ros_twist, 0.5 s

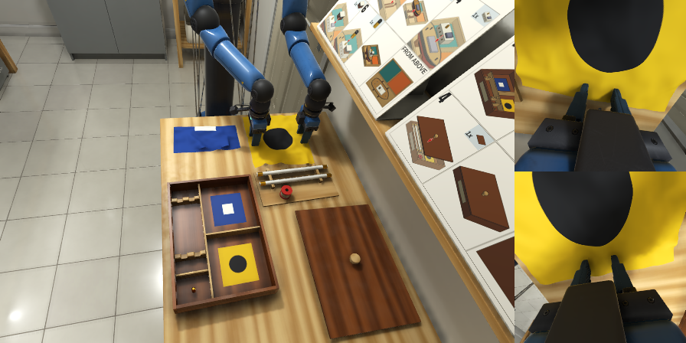R 512 23 813, 0 0 -100, 100 -5 0, 40. L 522 222 813, 0 0 -100, -100 5 0, 44. Base. Camera 1244 -258 1619, -56 25 -79, 24 96 13

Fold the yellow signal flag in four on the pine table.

right_twist: {linear: {x: 0.001, y: 0.001, z: 0.000}, angular: {x: 0.00, y: 0.00, z: 0.00}}
right_gripper: {position: 0.033}
left_twist: {linear: {x: 0.003, y: 0.001, z: 0.000}, angular: {x: 0.00, y: -0.01, z: 0.00}}
left_gripper: {position: 0.032}
cmd_vel: {linear: {x: 0.000, y: 0.000}, angular: {z: 0.000}}
